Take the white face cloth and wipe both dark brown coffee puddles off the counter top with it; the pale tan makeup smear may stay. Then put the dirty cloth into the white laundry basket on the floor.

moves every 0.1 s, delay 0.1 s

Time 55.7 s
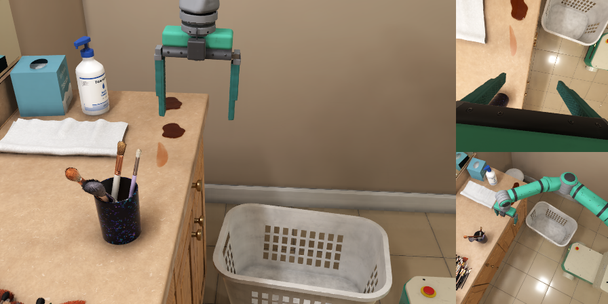C532 R480620471496600496600504496128e555559538

hold
R497500502500498501500
R493500504501495502497
R488501508502491504500
R483502510502487506497
R479502513502485507500
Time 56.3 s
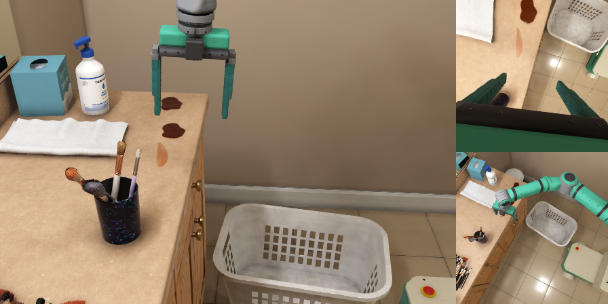C532 R476621473492600497599508507122e555559538

R478502513503484507500
R477502514504484507500e501496503
R478502514504484507495e501496503
R478501514504484507500e501498504
R477501513505484507500
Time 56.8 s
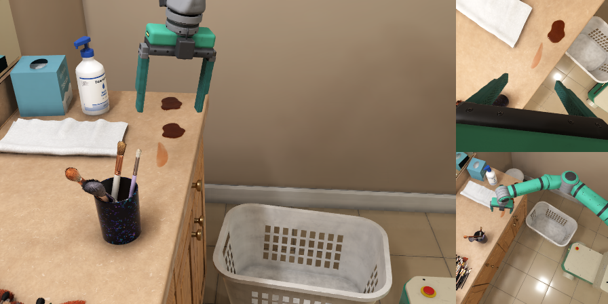C532 R464622481480598499591519538117e556558540

R477501513505484507500
R478502513505484507496
R478502514506484507500
R478502514507484507497
R478502514507485507500e501498502
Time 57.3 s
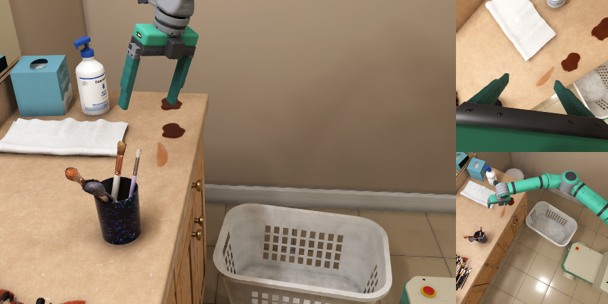C532 R452623489468595501571524566110e556559540

R477501513507485507500e500497501
R477501513508485507500e500499501
R478501513508485507495
R478501514508485507500
R478501514509486507500
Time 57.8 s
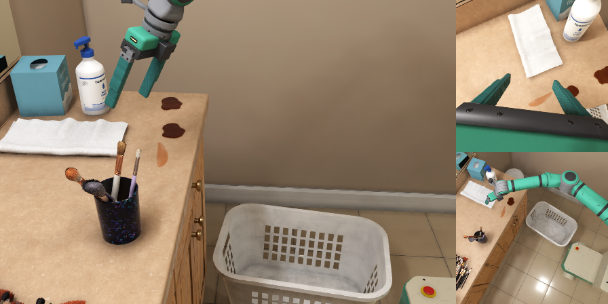C532 R439624496456590503545520587105e556558540

R477501514509486507500
R477501513509486506496
R479501513510487506500e499499497
R481501511509488506500
R484500511508490505500
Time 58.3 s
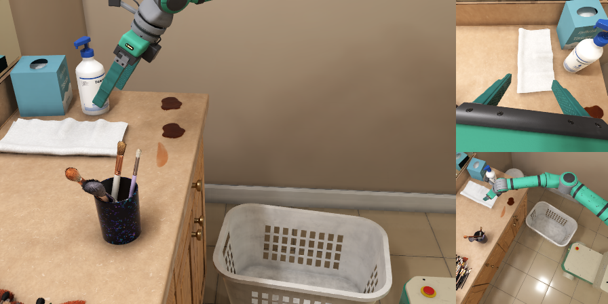C532 R427625504445583505518506598101e555560538

R489500507506493503500
R493500504503496502500
R497501502501499501503
hold
R500499499
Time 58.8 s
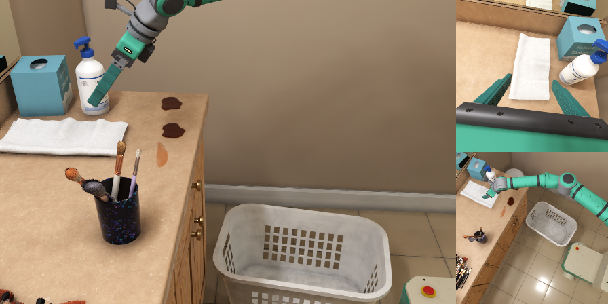C532 R423625507441581506509500600101e555560537

hold
R500500500500500500503
R500500500500500500496
hold
hold
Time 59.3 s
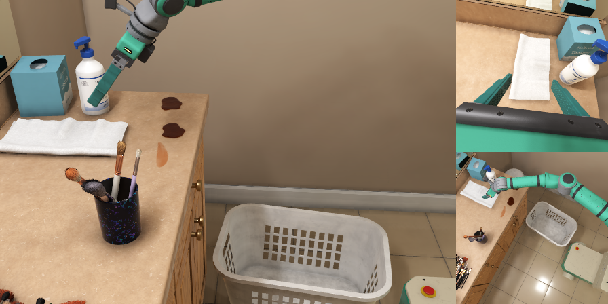C532 R423625507441581506509500600100e555560537

R498508500
R495518501500500501500
R492526501
R491530502
R490533501500500501500e496516482
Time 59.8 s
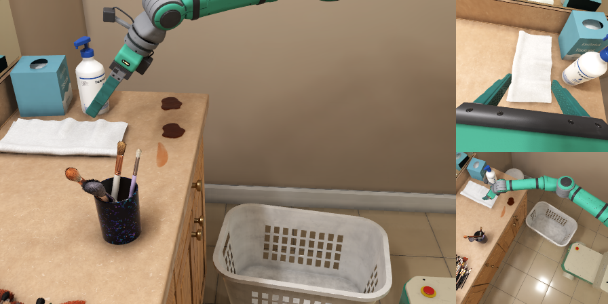C532 R420634507441580506509500600100e554565534

R490532501
R491530502
R493527501500500501500
R496521501
R498517500
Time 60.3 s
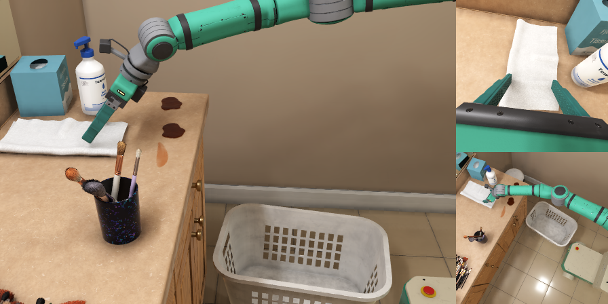C532 R416650508440580505509500600100e552574523

R499513501
R500511500
R500506500
hold
hold
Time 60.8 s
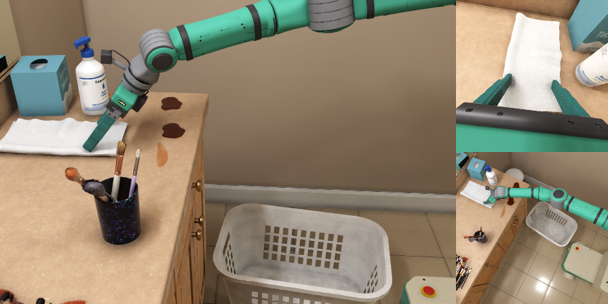C532 R415655508439579505509500600100e552578519

R501503500500500500490
R501503500500500500490
R501503500500500499490
R502503500500500499490
R503503499500500500490
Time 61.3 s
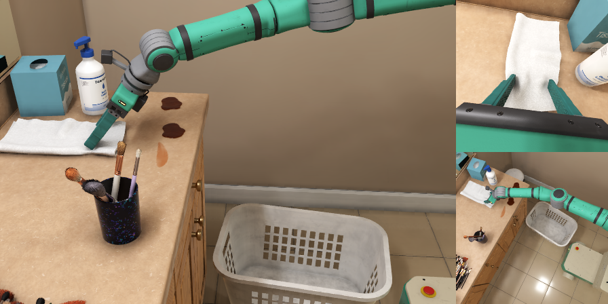C532 R415655508439579506509500600081e552578520

R503503500500500500490
R502503500500500499490
R502503500500500499490
R503503500500500499490
R503503500500500499490
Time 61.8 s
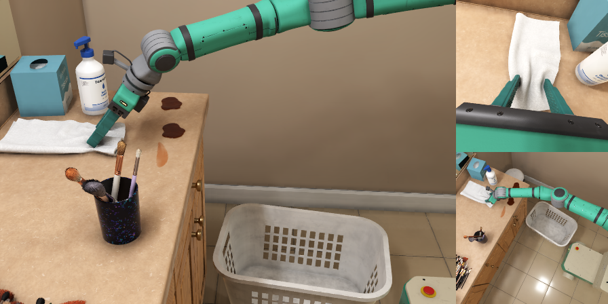C532 R416655508439579506509500600052e553578522

R503503500500500499490
R503503500500500499490
R502503500500501499490
R501503500500501499490
R501503500500500499490
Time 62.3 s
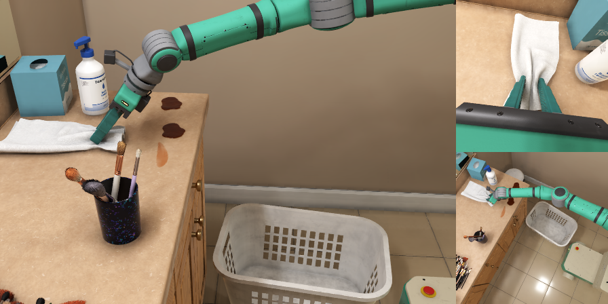C532 R417655508439579506509500600032e553578523

R501503500500500499490
R501503499500500500490
R501503499500500500490
R501503500500500499491
R503503500500500499491
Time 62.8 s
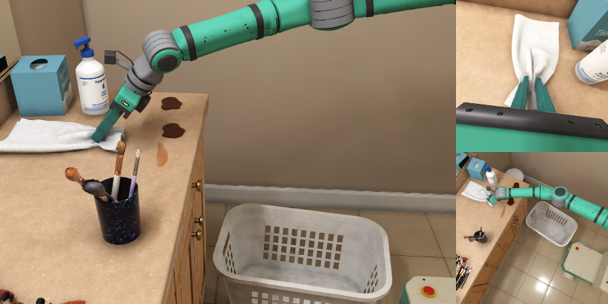C532 R417655508439579506509500600017e553578524

R513503501499500498492e504496516
R524503503499501496492
R535504505499502494492
R542504505499502493500
R545504507499502493500e516495539
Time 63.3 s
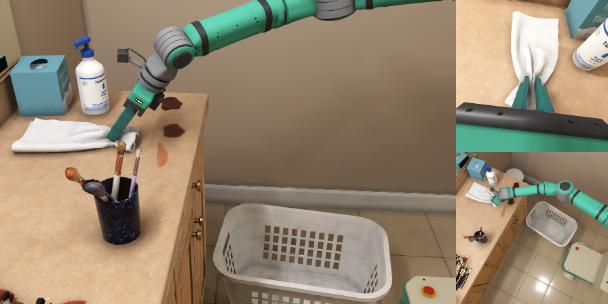C532 R428655509443582506511500599016e557576535

R545504507499502493500e516493535
R546504506499502492500e516495531
R546504506499503492500e516496527
R545504506499503492500e516497525
R543504508499502493500e516497524
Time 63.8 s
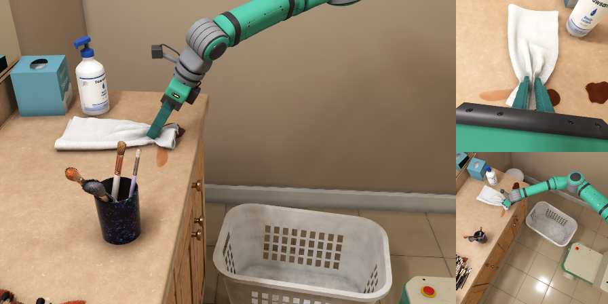C532 R452655512452587507515500599016e566573555

R539504511500502494500e517497523
R533504516e518499522
R521504523e517499520
R508504530e513499515
R494503529
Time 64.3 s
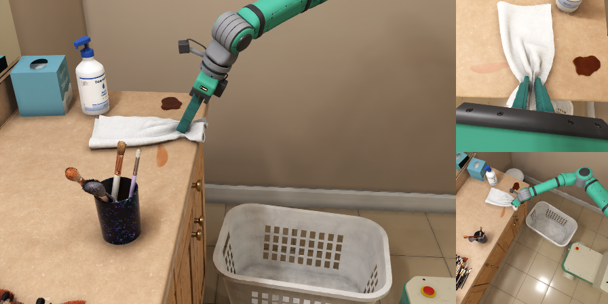C532 R468655520456590507516500599016e576572568

R481503523
R473504510
R472503496
R479503481e480500476
R488503475e484499479
